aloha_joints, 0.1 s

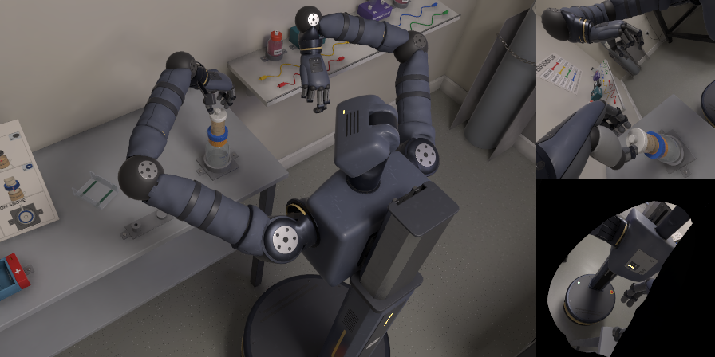R joints 118 37 -91 95 -28 106 92, 371 -129 1063, 0 0 -100, -94 34 0, 44, tips 15 18 125, 23 76 125, 6 76 125, -10 40 66, -21 39 60. L joints 127 43 -108 95 140 -64 -47, 499 109 1051, 11 -3 -99, -1 100 -3, 30, tips 16 -22 124, 21 -67 125, 4 -68 126, -12 -64 122, -28 -65 110. Torso joints 549. Base. Camera -382 665 2063, 47 -41 -78, -58 -81 8
[2.223, 0.757, -1.882, 1.652, 2.436, -1.115, -0.821, 0.31, 0.016, -0.022, 0.124, 0.021, -0.067, 0.125, 0.004, -0.068, 0.126, -0.012, -0.064, 0.122, -0.028, -0.065, 0.110, 2.054, 0.640, -1.580, 1.665, -0.484, 1.847, 1.597, 0.46, 0.015, 0.018, 0.125, 0.023, 0.076, 0.125, 0.006, 0.076, 0.125, -0.010, 0.040, 0.066, -0.021, 0.039, 0.060, 0.549, 0.000, 0.000, 0.000]

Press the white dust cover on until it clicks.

[2.244, 0.739, -1.864, 1.612, 2.468, -1.192, -0.793, 0.62, 0.015, -0.008, 0.124, 0.021, -0.084, 0.125, 0.004, -0.083, 0.125, -0.012, -0.080, 0.123, -0.028, -0.083, 0.110, 2.054, 0.640, -1.580, 1.666, -0.484, 1.846, 1.598, 0.45, 0.015, 0.018, 0.124, 0.023, 0.076, 0.125, 0.007, 0.076, 0.125, -0.010, 0.040, 0.067, -0.021, 0.039, 0.059, 0.549, 0.000, 0.000, 0.000]
